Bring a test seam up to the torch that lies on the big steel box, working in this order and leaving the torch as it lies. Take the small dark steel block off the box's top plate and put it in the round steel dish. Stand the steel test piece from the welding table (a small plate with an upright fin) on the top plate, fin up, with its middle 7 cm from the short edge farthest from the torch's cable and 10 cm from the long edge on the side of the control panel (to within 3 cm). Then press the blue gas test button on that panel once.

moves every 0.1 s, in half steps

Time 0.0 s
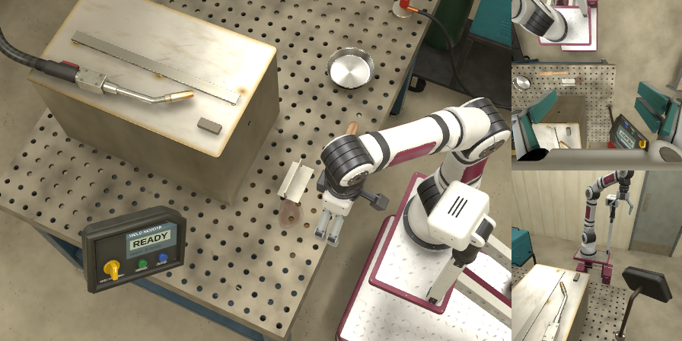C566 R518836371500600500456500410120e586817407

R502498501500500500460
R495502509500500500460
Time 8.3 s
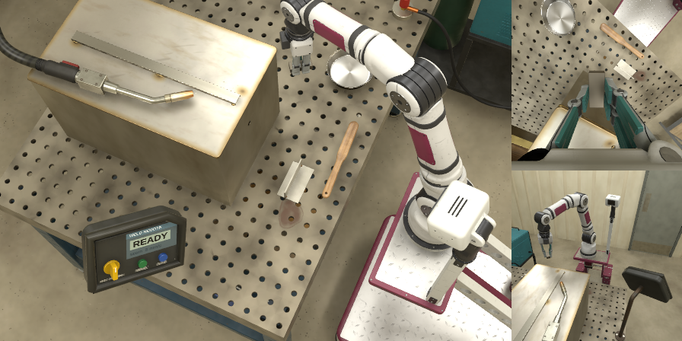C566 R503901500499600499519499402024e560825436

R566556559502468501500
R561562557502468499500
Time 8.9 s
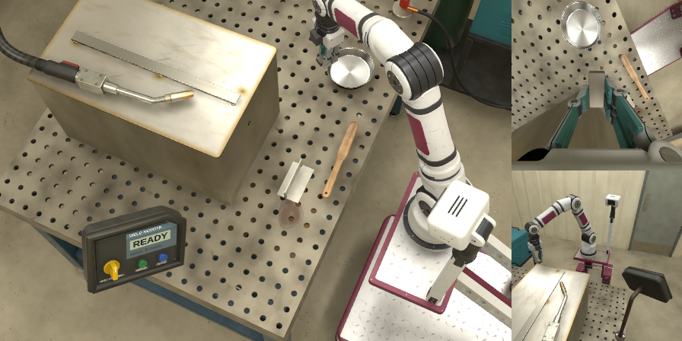C566 R521924520500600499554499416024e560830449

R542574558502466501500
R543572560502466501500
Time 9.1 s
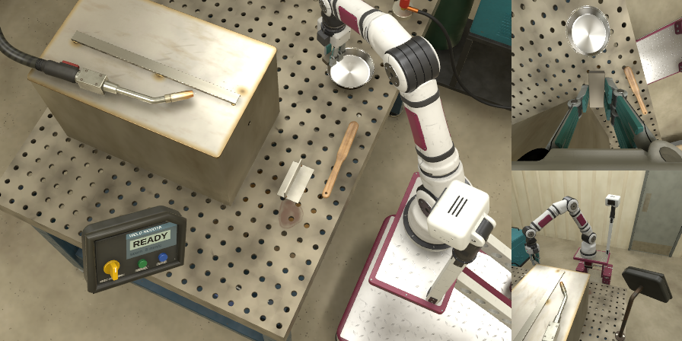C566 R526933527500600499565500424024e560833456

R541570560500468500500
R541570560500468500500
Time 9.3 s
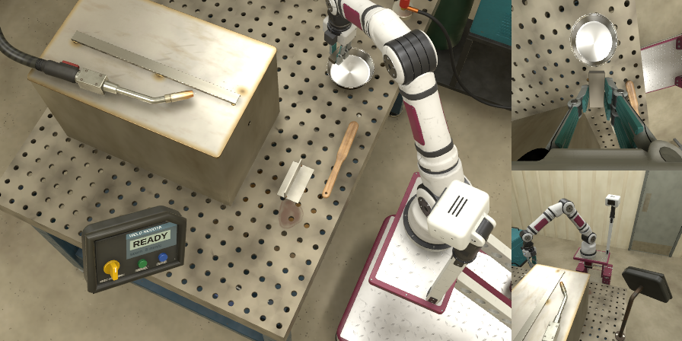C566 R530942533500600499574499432024e560838463

R542574558502468501500
R541576553502470501500
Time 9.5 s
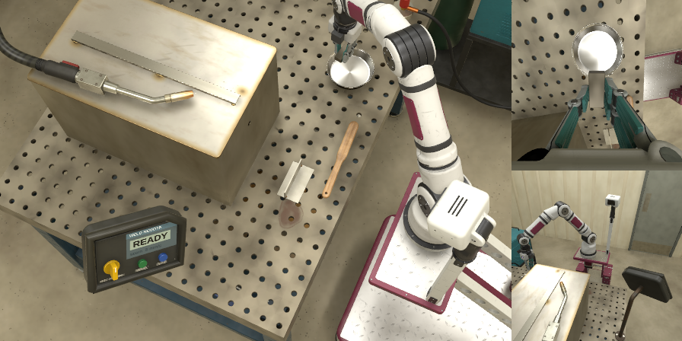C566 R535950540500600499582499442024e561843470

R537576546502474501500
R526572532502482501500
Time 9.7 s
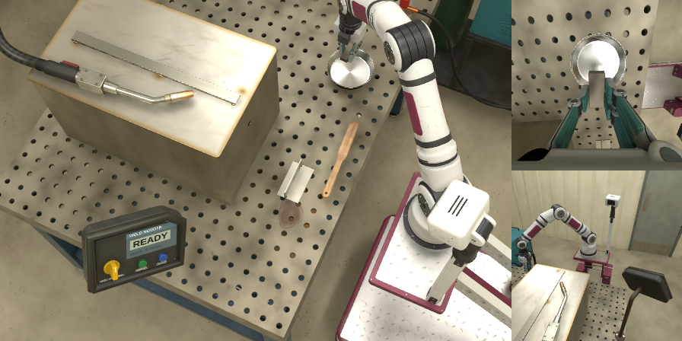C566 R539959546500600499587499451024e563849477

R517564520502490501500
R509546511502494501500
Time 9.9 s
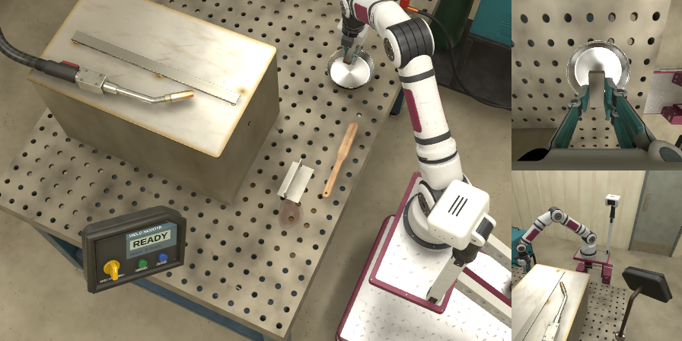C566 R541967548500600499589500455024e563853481

R507534506
R504524501
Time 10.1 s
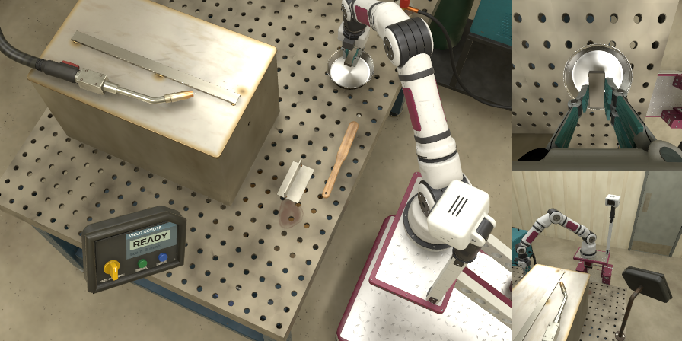C566 R541972549500600499590500456024e563856484

R501514498
R501506496
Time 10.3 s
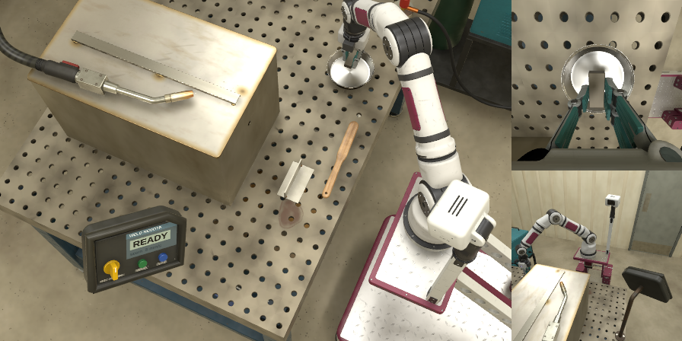C566 R542974549500600500590500456024e563857484

hold
hold
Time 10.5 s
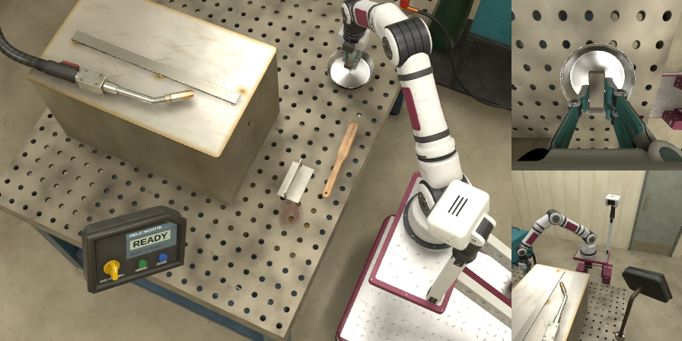C566 R542975549500600500590500456024e563857485

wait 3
R499494498
hold
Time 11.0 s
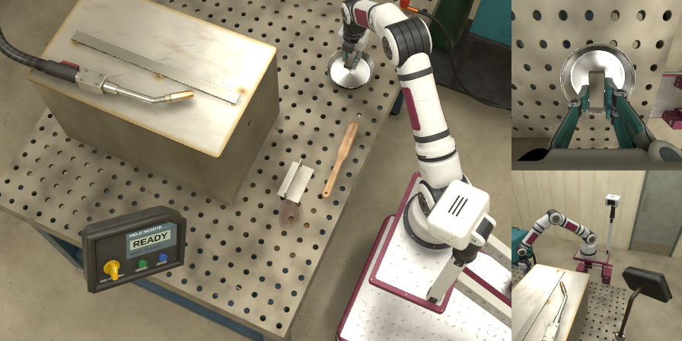C566 R541975549500600500590500456024e563857484

hold
hold
R501506498
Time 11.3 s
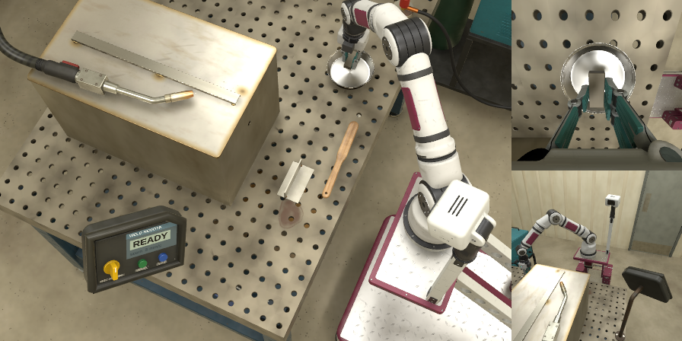C566 R541975549500600500590500456024e563857484

R501520498
R501532498
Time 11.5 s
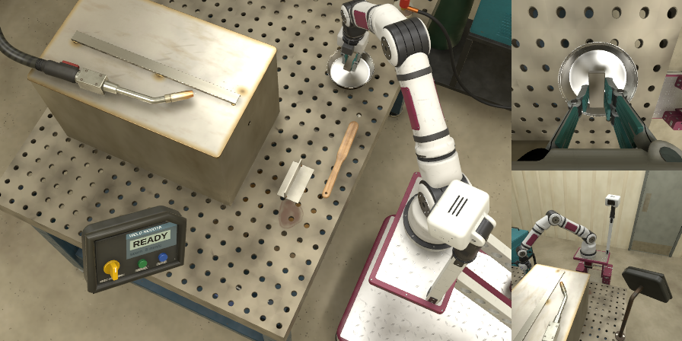C566 R541978549500600499590500456024e563858485

R501536498e487522511
R501532496
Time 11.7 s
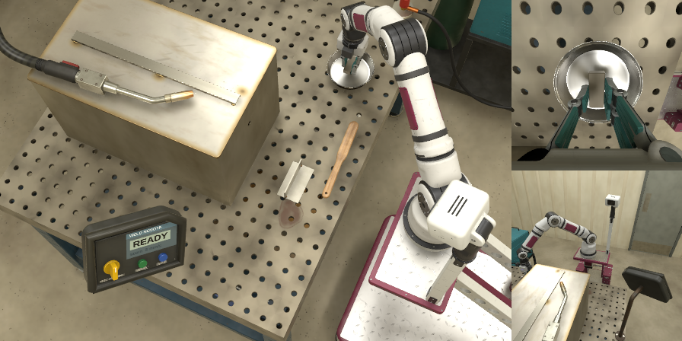C566 R541983549500600499590500456024e561861487

R501522496
R503516497
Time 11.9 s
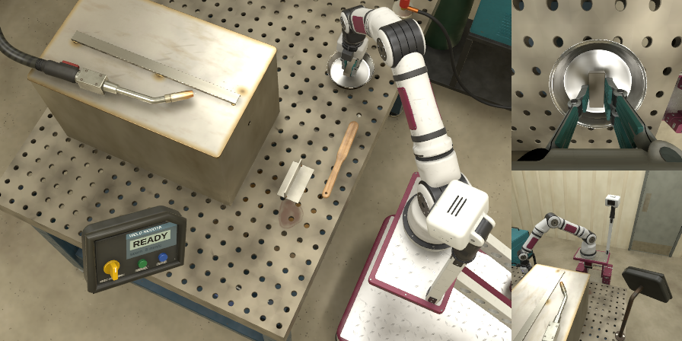C566 R541986549500600499590500456024e561863488

R501512498
R501510498
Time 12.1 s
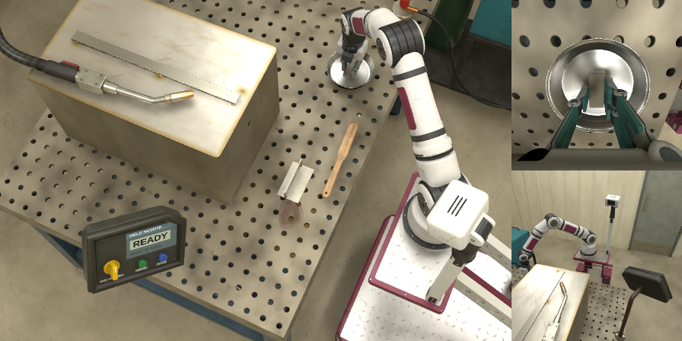C566 R541987549500600499590500456024e561864489

R501508498500500500526
R501504498
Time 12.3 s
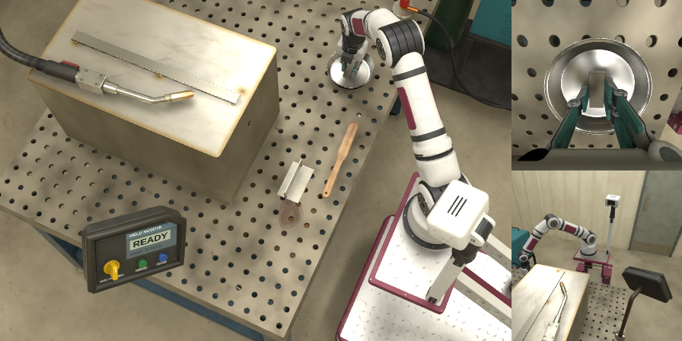C566 R541989549500600500590500456029e560865489

R499502498
hold
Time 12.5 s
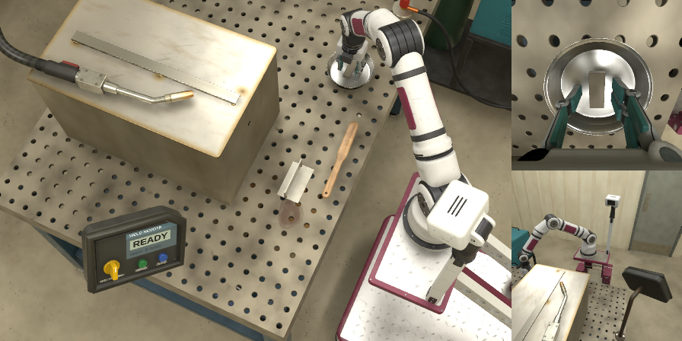C566 R541989549500600500590500456050e560865489

hold
hold
R501480496
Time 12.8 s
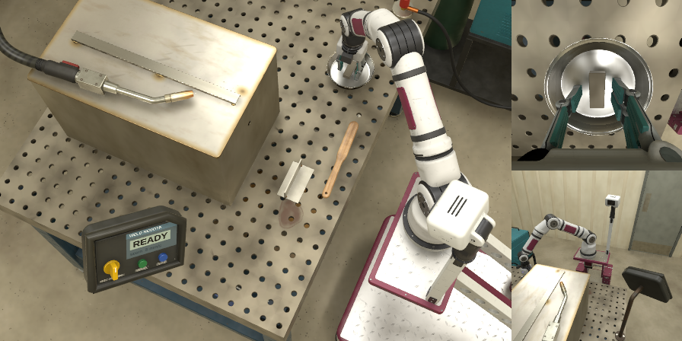C566 R541989549500600500590500456050e560865489

R501456496
R501428498
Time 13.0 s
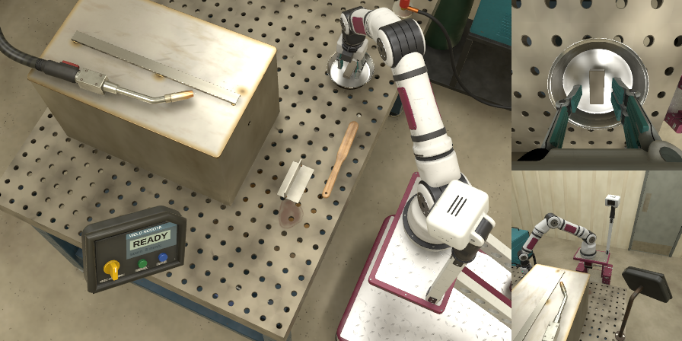C566 R541985548500600499590500456050e561862488

R496414493
R486424469
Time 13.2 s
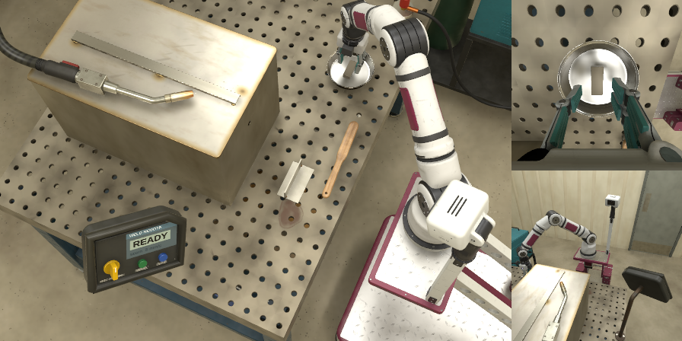C566 R541976548500600500590500456050e562857484

R473444442
R461472420
